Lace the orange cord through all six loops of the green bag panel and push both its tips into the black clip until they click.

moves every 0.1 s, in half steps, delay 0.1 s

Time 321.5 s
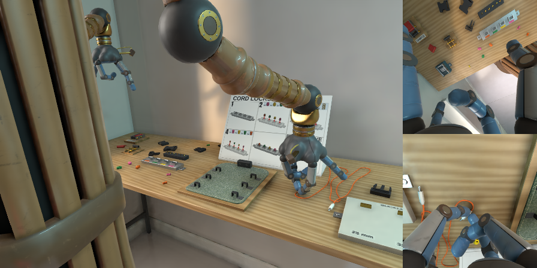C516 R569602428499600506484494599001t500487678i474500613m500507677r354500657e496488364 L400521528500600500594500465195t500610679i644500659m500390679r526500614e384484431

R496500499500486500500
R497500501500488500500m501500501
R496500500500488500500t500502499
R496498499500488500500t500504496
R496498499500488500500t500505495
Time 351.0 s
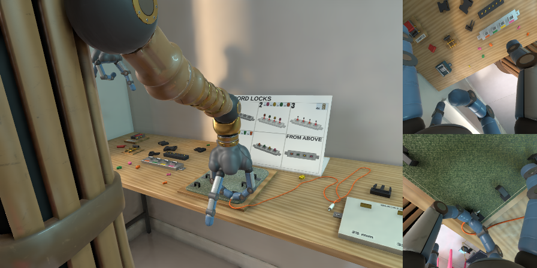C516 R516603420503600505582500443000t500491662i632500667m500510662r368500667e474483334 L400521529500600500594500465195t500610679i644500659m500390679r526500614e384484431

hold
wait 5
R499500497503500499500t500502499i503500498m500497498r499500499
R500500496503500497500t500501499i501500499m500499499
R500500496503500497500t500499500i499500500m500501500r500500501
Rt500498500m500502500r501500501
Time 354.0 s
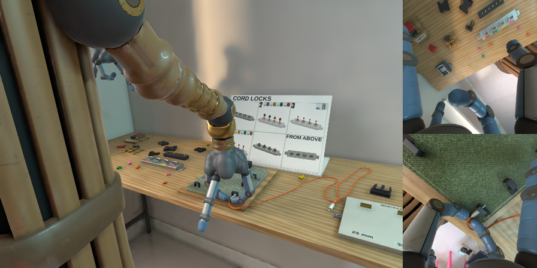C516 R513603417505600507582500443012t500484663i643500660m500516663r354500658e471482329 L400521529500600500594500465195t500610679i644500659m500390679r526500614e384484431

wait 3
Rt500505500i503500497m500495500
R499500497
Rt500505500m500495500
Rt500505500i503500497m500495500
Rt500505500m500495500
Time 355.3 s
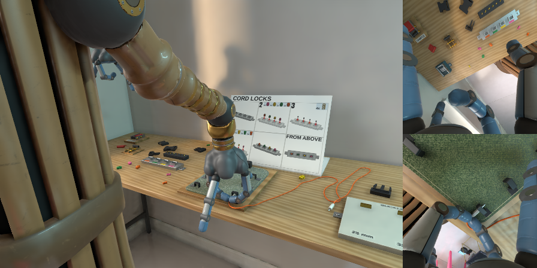C516 R513603417505600507582500443000t500492663i640500663m500509663r359500662e471482329 L400521529500600500594500465195t500610679i644500659m500390679r526500614e384484431

Ri499500501r507500505
Rt500502498i496500503
Ri498500501r503500502
hold
Ri498500501
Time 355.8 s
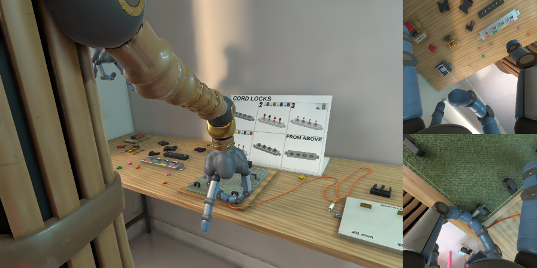C516 R513603417505600507582500443000t500492663i636500666m500509663r367500668e471482329 L400521529500600500594500465195t500610679i644500659m500390679r526500614e384484431

R500500500i495500503r501500501
hold
R502500501
R503500503
R505500504
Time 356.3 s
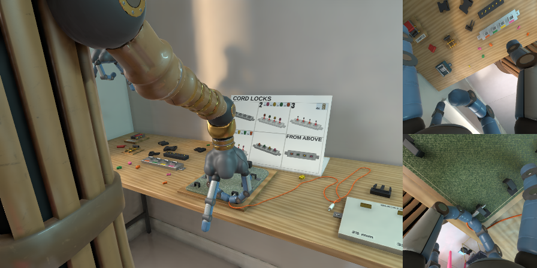C516 R513603417505600507582500443000t500492663i632500668m500509663r368500669e471482330 L400521528500600500594500465195t500610679i644500659m500390679r526500614e384484431

R505500504
R505500504
R505500504
R504500501
R504500501
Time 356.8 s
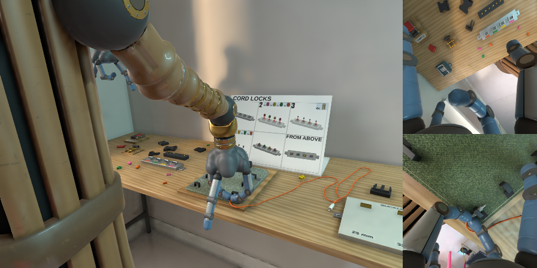C516 R515603419505600507582500443000t500492663i632500668m500509663r368500669e472482331 L400521529500600500594500465195t500610679i644500659m500390679r526500614e384484431

R503500503
R503500503
R503500503
R503500503
R503500503
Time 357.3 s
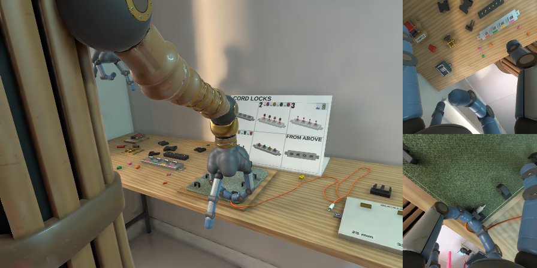C516 R515603420505600507582500443000t500492663i632500668m500509663r368500669e472483332 L400521529500600500594500465195t500610679i644500659m500390679r526500614e384484431

hold
R502500501
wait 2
R499500497
Rt500499499i503500498m500499498r496500497
Rt500493500i509500494m500506500r490500493
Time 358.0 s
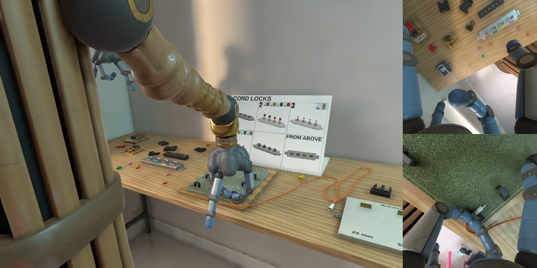C516 R516603420505600507582500443000t500492663i632500668m500509663r368500669e473483333 L400521529500600500594500465195t500610679i644500659m500390679r526500614e384484431

R499500497t500490500i513500490m500510500r487500490
Ri511500492r490500491
Rt500495500
Rr496500496
Rr497500497
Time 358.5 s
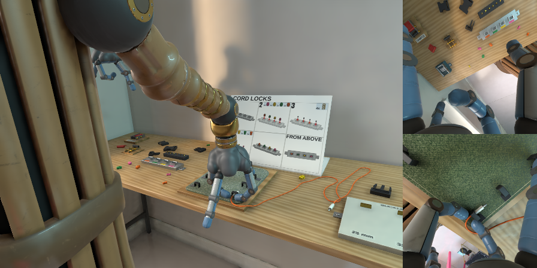C516 R516603420505600507582500443017t500482663i646500658m500518663r359500662e473483333 L400521529500600500594500465195t500610679i644500659m500390679r526500614e384484431

Rr497500497
R499498497
R498494499r497500497
R500490500r497500497
R501484498r497500497
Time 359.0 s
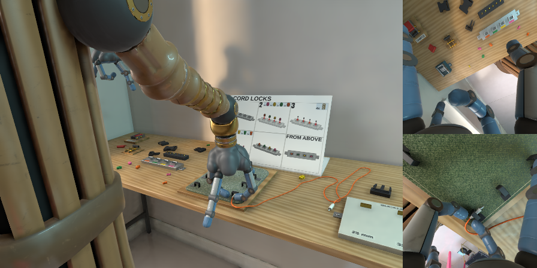C516 R515603420505600507582500443018t500481663i646500657m500518663r360500663e472483332 L400521529500600500594500465195t500610679i644500659m500390679r526500614e384484431

R503482499r497500497
R505486504
R507490509r495500496
R510494513r494500495
R511498515499500502500
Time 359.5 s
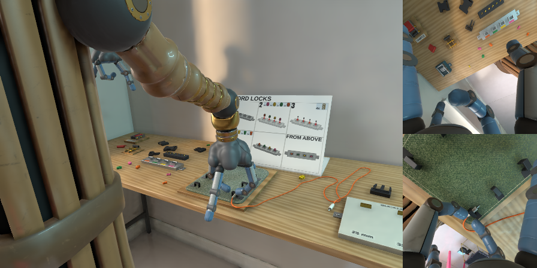C516 R517599422505600507582500443018t500481663i646500657m500518663r362500665e472483332 L400521528500600500594500465195t500610679i644500659m500390679r526500614e384484431

R511500515r495500496
R510500513497500501500r495500496
R509502510r495500496
R509506510r496500496
R506510507499500502500
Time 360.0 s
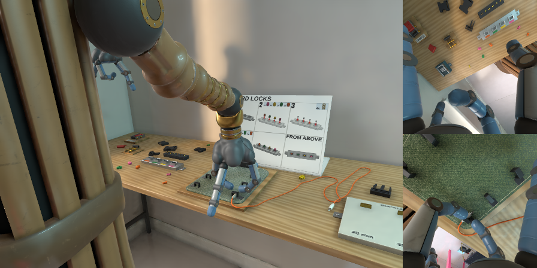C516 R519599426504600506582500443018t500481663i646500657m500518663r357500660e475484337 L400521529500600500594500465195t500610679i644500659m500390679r526500614e384484431

R504512501r497500497
R503512499497500501500r497500497
R500508500
hold
Rr497500497
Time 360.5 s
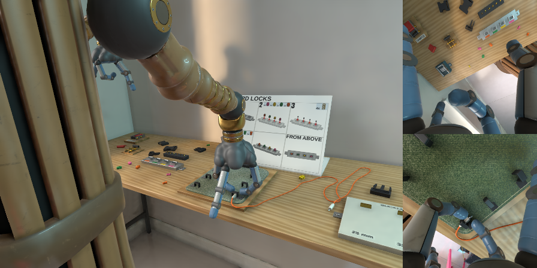C516 R520602427503600504582500443018t500481663i646500657m500518663r358500661e477485340 L400521529500600500594500465195t500610679i644500659m500390679r526500614e384484431

hold
Rr497500497
Rr497500497
R500502496r497500497
Rr494500495
R500502496
R501502496r493500493
Rr497500497
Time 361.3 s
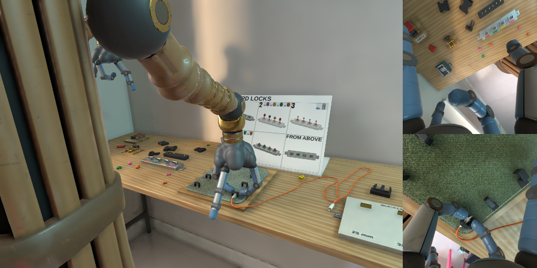C516 R520603427503600504582500443018t500481663i646500657m500518663r357500660e477485340 L400521529500600500594500465195t500610679i644500659m500390679r526500614e384484431

Rr498500498
hold
Rr495500496
hold
Rr498500498
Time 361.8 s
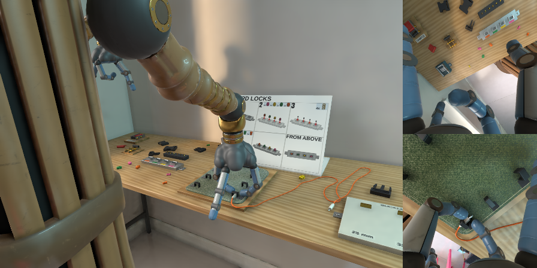C516 R520603426503600504582500443018t500481663i646500657m500518663r355500658e477485340 L400521529500600500594500465195t500610679i644500659m500390679r526500614e384484431

hold
R499502497
hold
hold
R501498498
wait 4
Rt500501500m500499500
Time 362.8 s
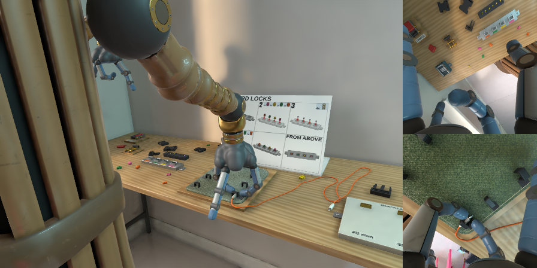C516 R520603426503600504582500443018t500481662i646500657m500518663r354500657e477485340 L400521529500600500594500465195t500610679i644500659m500390679r526500614e384484431

Rt500505500m500495500
hold
Rt500505500m500495500
Rt500505500m500495500
Rt500505500m500495500
Rt500505500m500495500
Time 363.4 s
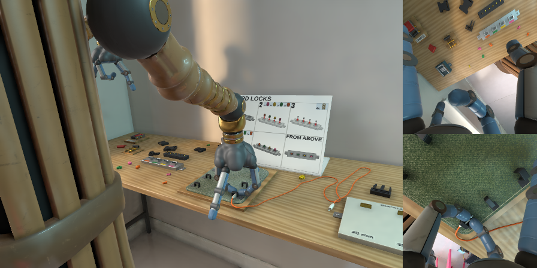C516 R520603426503600504582500443004t500489663i646500657m500512663r354500657e477485340 L400521529500600500594500465195t500610679i644500659m500390679r526500614e384484431

Rt500502500m500498500
Rt500501498i498500502m500497497r503500502
Ri494500505r507500506
Rt500503498i493500506m500495497r508500506
Ri494500505m500496498r508500506
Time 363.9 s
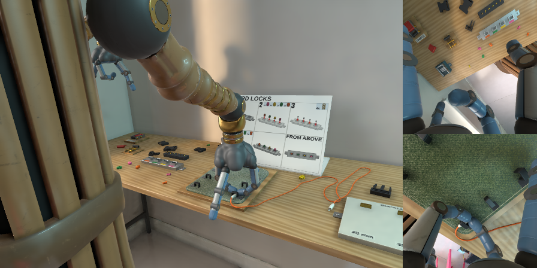C516 R520603426503600504582500443000t500490662i642500661m500509662r358500661e477485340 L400521529500600500594500465195t500610679i644500659m500390679r526500614e384484431

Ri493500505r508500506
hold
Ri494500504r506500504
Ri493500505r505500503
Ri492500505
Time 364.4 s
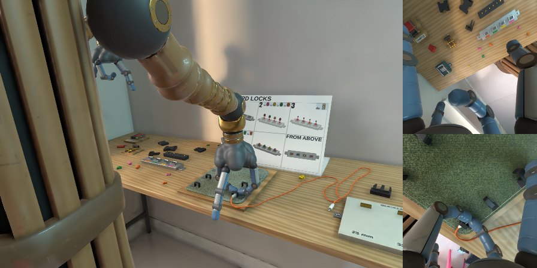C516 R520603427503600504582500443000t500491663i637500664m500510663r368500668e477485340 L400521529500600500594500465195t500610679i644500659m500390679r526500614e384484431

hold
hold
hold
R499502497
R500502500
R501500503
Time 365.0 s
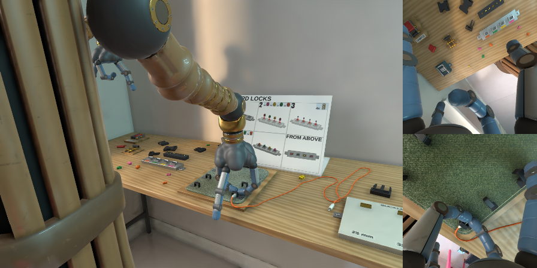C516 R521603427504600504582500443000t500491662i636500665m500510663r371500670e477485340 L400521529500600500594500465195t500610679i644500659m500390679r526500614e384484431

R503500503
R503500503
R504498506
R504498506
R504498506
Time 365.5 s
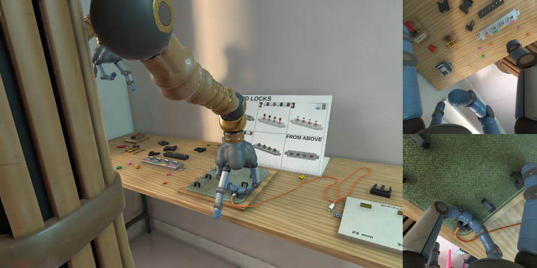C516 R521603428503600504582500443000t500492662i632500668m500510663r371500670e478486341 L400521529500600500594500465195t500610679i644500659m500390679r526500614e384484431

R504498506
R504500506
R505500504502500501500
R505498504
R504498506
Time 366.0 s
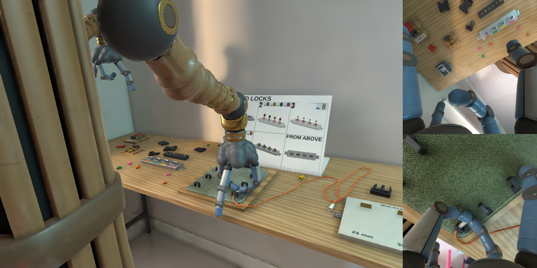C516 R522603430503600505582500443000t500492662i630500669m500510663r371500670e479486343 L400521529500600500594500465195t500610679i644500659m500390679r526500614e384484431

R504498506t500501500i499500501
R505498504i500500501r499500500
Ri501500500
R502498501m500495496r499500499
hold
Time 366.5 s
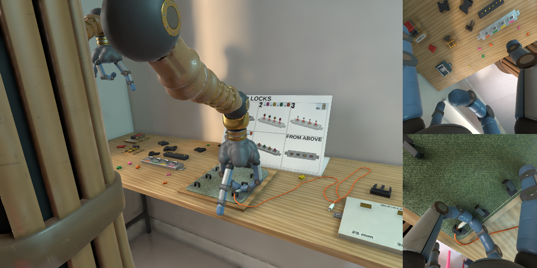C516 R524603432503600505582500443000t500492663i631500669m500510664r369500669e480486344 L400521529500600500594500465195t500610679i644500659m500390679r526500614e384484431

hold
hold
R500496500
R502492501
R502490501
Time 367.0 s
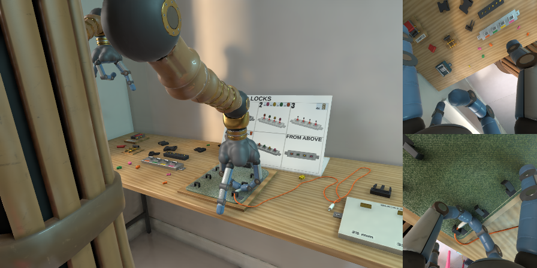C516 R524602432503600505582500443000t500492663i631500669m500510663r369500669e480486345 L400521529500600500594500465195t500610679i644500659m500390679r526500614e384484431

R503488503
R502486505
R504486506
R506488507
R505490509497500501500
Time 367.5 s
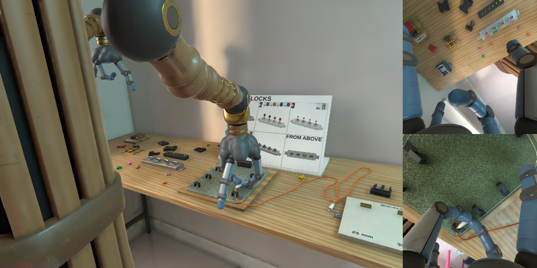C516 R525599434503600505582500443000t500492663i631500669m500510663r369500669e480486345 L400521529500600500594500465195t500610679i644500659m500390679r526500614e384484431

R505490509
R506490507
R508494507
R509498510
R508498512
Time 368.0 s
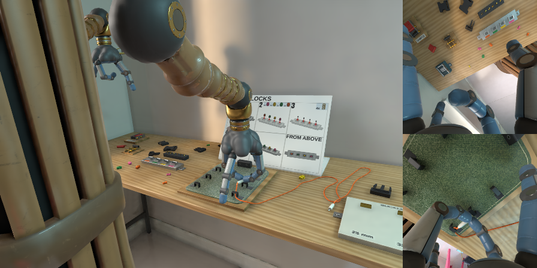C516 R527597436503600504582500443000t500492663i631500669m500510663r369500669e481487347 L400521529500600500594500465195t500610679i644500659m500390679r526500614e384484431

R508498512
R509498510
R507498509
R507498509
R509496510
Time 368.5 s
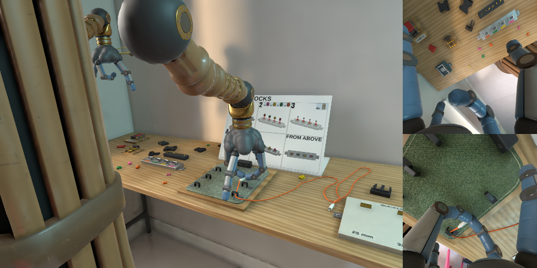C516 R529597440502600504582500443000t500492663i631500669m500510663r369500669e483487350 L400521529500600500594500465195t500610679i644500659m500390679r526500614e384484431

R511496511
R509498510
R509498510
R508498512
R508498512
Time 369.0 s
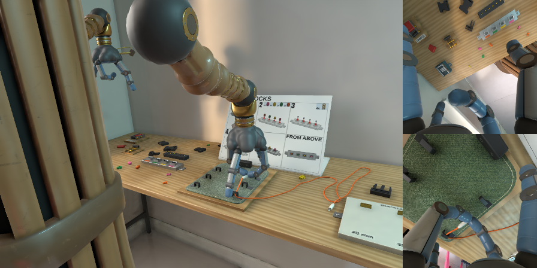C516 R532596443502600504582500443000t500492663i631500669m500510663r369500669e485488354 L400521529500600500594500465195t500610679i644500659m500390679r526500614e384484431

R507498509499500502500
R507498509
R509498510
R507498509
R505498504
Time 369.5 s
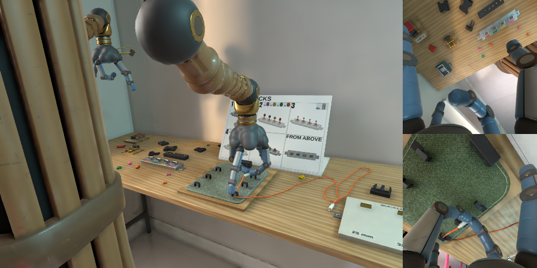C516 R533596446502600503582500443000t500492663i631500669m500510663r369500669e488488357 L400521529500600500594500465195t500610679i644500659m500390679r526500614e384484431

R502498501
hold
hold
R498500495
R495500491
R494500489
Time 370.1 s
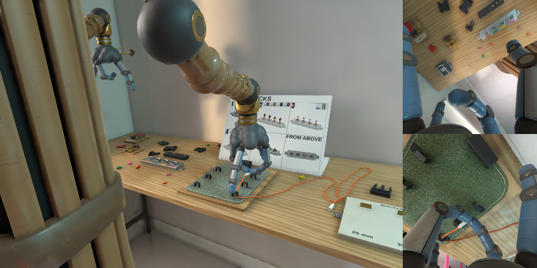C516 R534596447502600503582500443000t500492663i631500669m500510663r369500669e488488358 L400521528500600500594500465195t500610679i644500659m500390679r526500614e384484431

R493500486
R491500486
R489500485
R489500485501500498500
R491502486
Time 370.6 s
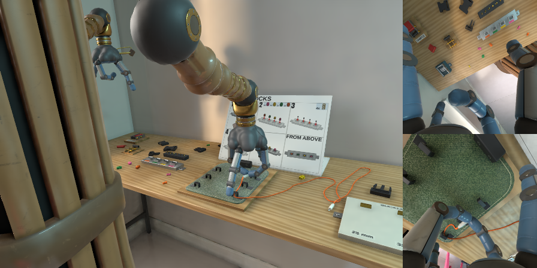C516 R532596444502600503582500443000t500492663i631500669m500510663r369500669e486488355 L400521528500600500594500465195t500610679i644500659m500390679r526500614e384484431

R491502484
R491500484
R491500486
R491500486
R489500485
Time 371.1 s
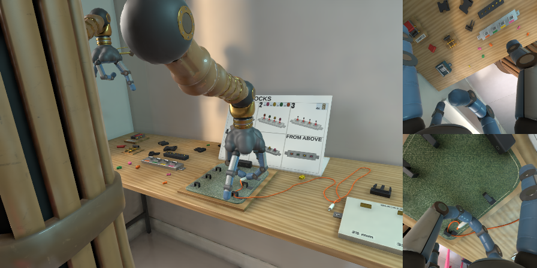C516 R529597440502600503582500443000t500492663i631500669m500510663r369500669e484487351 L400521529500600500594500465195t500610679i644500659m500390679r526500614e384484431

R489500485
R491502486
R491504486
R493506486
R493506486
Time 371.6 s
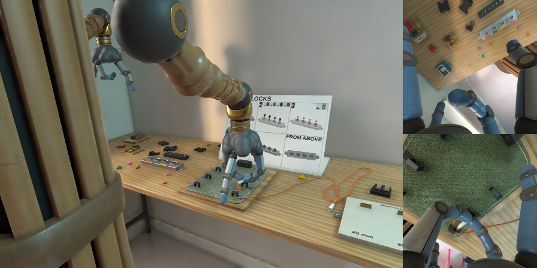C516 R527597436502600503582500443000t500492663i631500669m500510663r369500669e482487348 L400521528500600500594500465195t500610679i644500659m500390679r526500614e384484431

R494508489
R495510491
R497512492
R500514496
R501512498
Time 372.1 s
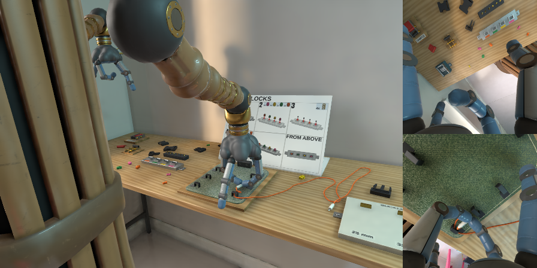C516 R525600434502600503582500443000t500492663i631500669m500510663r369500669e481487346 L400521529500600500594500465195t500610679i644500659m500390679r526500614e384484431

R500508500
hold
R499500497
hold
hold
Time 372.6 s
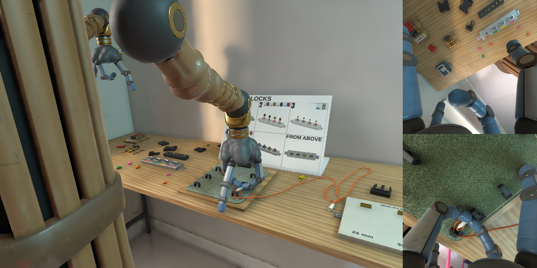C516 R525602434502600503582500443000t500492663i631500669m500510663r369500669e481487347 L400521529500600500594500465195t500610679i644500659m500390679r526500614e384484431

R500496500
R498490499
R498486499503500499500
R498484499
R499484504500496500500
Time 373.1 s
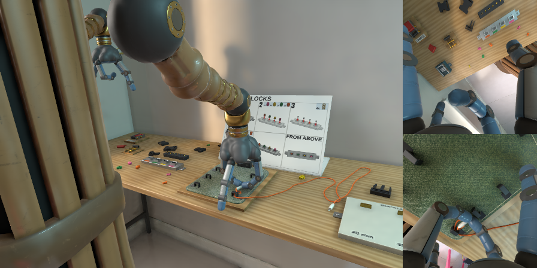C516 R525601434503600504582500443000t500492663i631500669m500510663r369500669e481487346 L400521529500600500594500465195t500610679i644500659m500390679r526500614e384484431

R497488507500492500500
R499490513500490500500
R499490513500490500500
R499490514500488500500
R499490514500488500500
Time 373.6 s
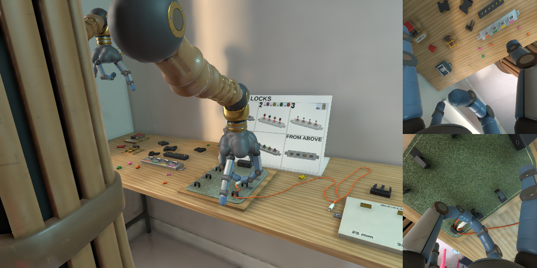C516 R525597437503600504586500449000t500492663i631500669m500510663r369500669e481487347 L400521529500600500594500465195t500610679i644500659m500390679r526500614e384484431

R499490514500488500500
R499492514502488501500
R495496513500486500500
R491498512500484500500
R488498513500484500500
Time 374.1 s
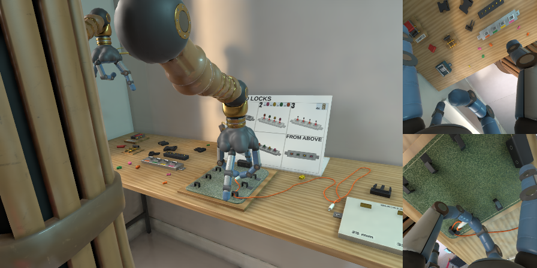C516 R524595441502600505592500460000t500492663i631500669m500510663r369500669e483487349 L400521528500600500594500465195t500610679i644500659m500390679r526500614e384484431

R488498513500484500500
R490498513499484502500
R490498513499484502500
R490498513500484500500
R489500511500482500500
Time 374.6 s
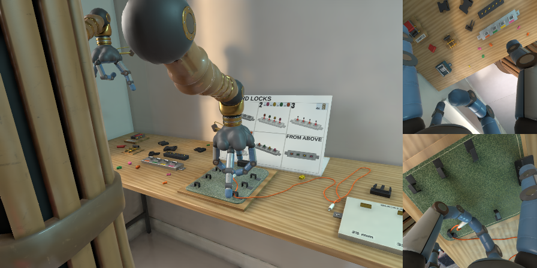C516 R521595445501600505596500473000t500492663i631500669m500510663r369500669e485487351 L400521528500600500594500465195t500610679i644500659m500390679r526500614e384484431

R489500511500482500500m501494496
R488500513498484499500m501494495r500500501
R489500511498486499500i499500500r501500501
R490502509499488502500m501495496
R488506504499488502500
